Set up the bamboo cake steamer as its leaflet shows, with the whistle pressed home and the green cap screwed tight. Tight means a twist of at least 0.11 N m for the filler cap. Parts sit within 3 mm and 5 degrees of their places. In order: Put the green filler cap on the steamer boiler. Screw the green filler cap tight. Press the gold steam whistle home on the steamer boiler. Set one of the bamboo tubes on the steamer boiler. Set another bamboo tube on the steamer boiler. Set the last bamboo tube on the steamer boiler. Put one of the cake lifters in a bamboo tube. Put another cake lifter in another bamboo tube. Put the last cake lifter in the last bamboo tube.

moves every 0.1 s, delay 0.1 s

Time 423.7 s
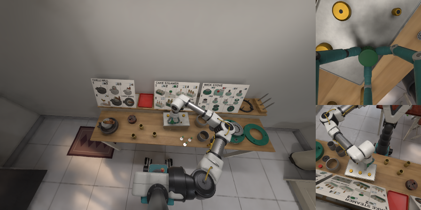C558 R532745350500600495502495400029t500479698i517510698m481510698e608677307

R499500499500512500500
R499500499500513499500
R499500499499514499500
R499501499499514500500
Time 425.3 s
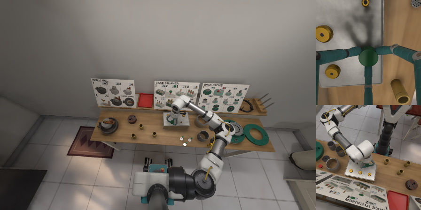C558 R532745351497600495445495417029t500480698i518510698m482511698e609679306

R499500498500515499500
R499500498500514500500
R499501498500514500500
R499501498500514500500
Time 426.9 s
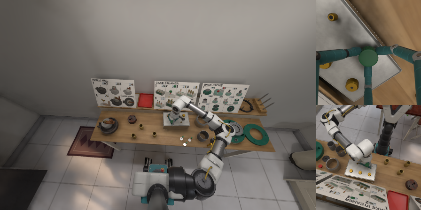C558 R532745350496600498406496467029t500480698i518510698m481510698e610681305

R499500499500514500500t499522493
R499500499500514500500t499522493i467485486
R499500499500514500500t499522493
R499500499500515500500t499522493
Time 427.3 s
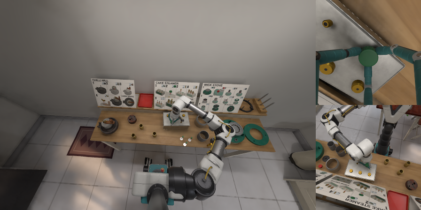C558 R532745350496600499402496482029t500480698i518510698m481510698e610681304

R499501499500515500500t499522493
R499500499500514500500t499522493
R499500499500514500500t499522493
R499500499500514500500t499522493
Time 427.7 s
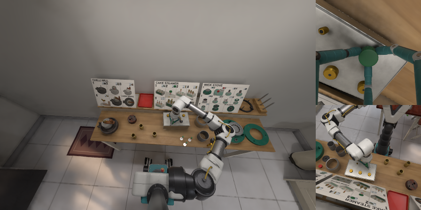C558 R532745350496600499400496498029t500480698i518510698m481510698e610682304

R499501499500514500500t499522493
R499500499500515500500t499522493
R499500499500515500500t499522493
R499501499500514500500t499522493
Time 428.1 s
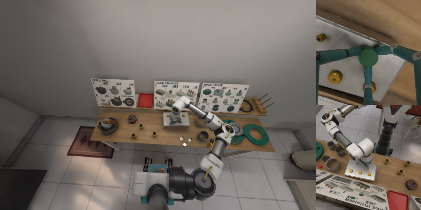C558 R533745350496600500401496514029t500480698i518510698m481510698e610682304

R499501499500513500500t499522493
Rt499522493
R499500499500505500500t499522493
Rt499522493
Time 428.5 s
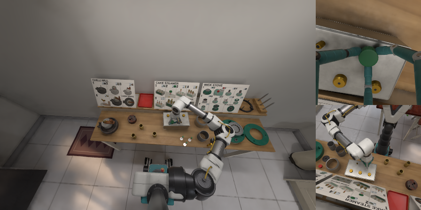C558 R533745350496600500404496528029t500480698i518510698m481510698e610683304

Rt499522493
Rt499522493
R499499499t499522493
Rt499522493
Rt499522493
Rt499522493
Rt499522493
Rt499522493
R499499499t499522493
Rt499522493
Rt499522493
Rt499514496i480491493m524487490
Rt500502499i496498499m504498499
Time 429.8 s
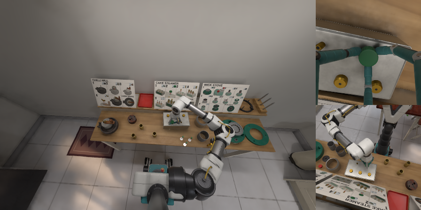C558 R532745350496600500404496529031t500479698i519511699m480511699e610683304

Rt500499500i501500500m499500500
Rt500498500i501501500m499500500
Rt500498500i501501500m499501500
Rt500498500i501501500m499501500
Rt500495500i506503500m495503500
Rt500495501
Rt500496501
Rt500498501m499501501
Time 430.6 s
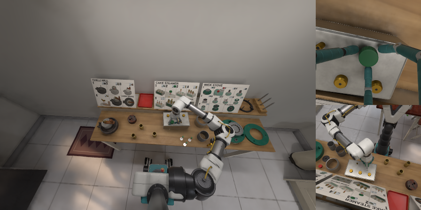C558 R532745350496600500404496529044t500472699i525514699m475514699e610683304

R499498499500500499500
R498497500499500498500t500499500
R497497501499496497500
R497498501499487497500
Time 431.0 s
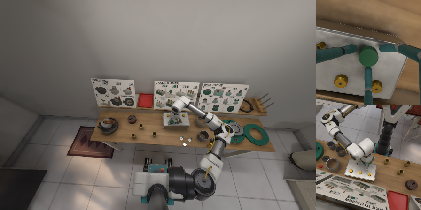C558 R532745350497600500404497529047t500470699i526515699m474515700e609682304

R498499500500474498500
R498499498500457499500
R499499498501443500500
R499499499501435500500
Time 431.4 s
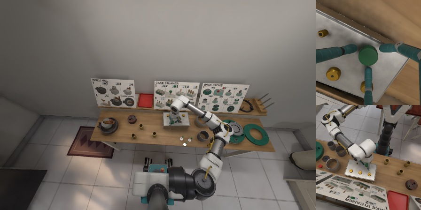C558 R532745350499600499400499496048t500470699i526515699m474515700e608681306

R499499499500432500500
R499499499500430500500
R499499499500430500500
R499498499500430500500
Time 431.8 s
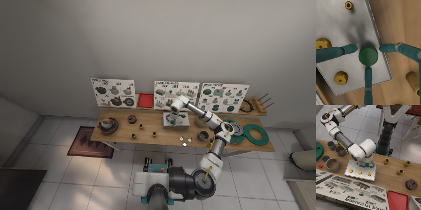C558 R532745350500600499431499427048t500470699i526515699m474515700e608680306

R499498499500430500500
R499498499501430500500
R499499499501430500500e504492499
R500499499501430500500
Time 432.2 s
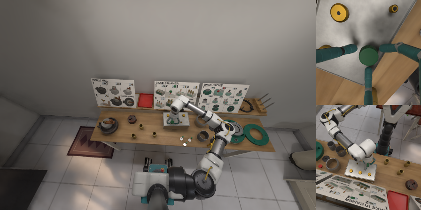C558 R532745350500600499504499400048t500470699i526515699m474515700e608678306

R500499499500430500500
R499498499500430500500
R499499499500431500500
R499499499500431500500
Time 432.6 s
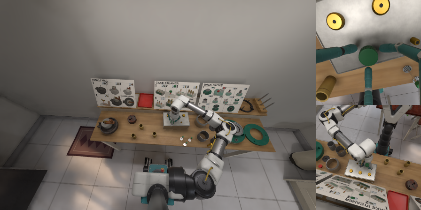C558 R531744350501600500575500434048t500470699i526515699m474515700e609675306

R499499500500430500500
R499499500500430500500
R499499499501430500500
R499499499501430500500e503493498
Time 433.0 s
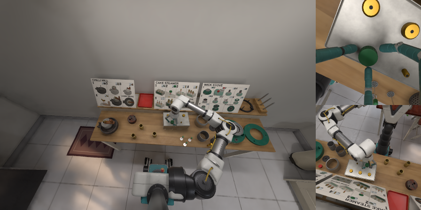C558 R532744350500600500600500507048t500470699i526515699m474515700e609674306

R499499499500430500500
R498499499500430500500
R498499499500430500500
R499499498500430500500
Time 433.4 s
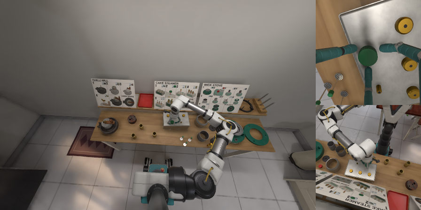C558 R532745350500600501564500577048t500470699i526515699m474515700e609673307

R499499498500434500500
R499499498500441500500
R499499499500452500500
R499499499500464500500
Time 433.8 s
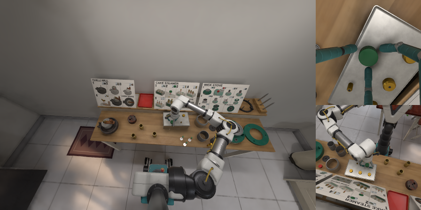C558 R532745350499600500497500600048t500470699i526515699m474515700e609672307

R499499498500476500500
R499500498500487500500
hold
hold
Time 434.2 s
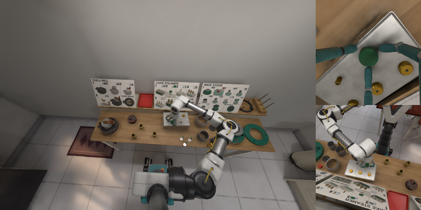C558 R532745350499600500470500595048t500470699i526515699m474515700e609671307

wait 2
Rt500504500i497498500m504498500
Rt500510500i492496500m509495500
Rt500512500i490495500m510494500
Rt500502500i498499500m503498499
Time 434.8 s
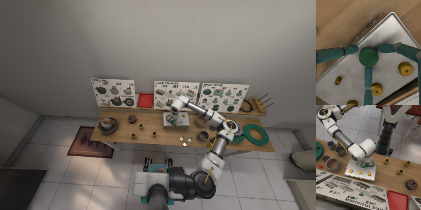C558 R532745349499600500469500595039t500475699i523513699m478513700e609672307

Rt500504498i492496497m510494496
Rt500510495i485492494m517490493
Rt500512495i484491494m518490493
Rt500511497m517490494
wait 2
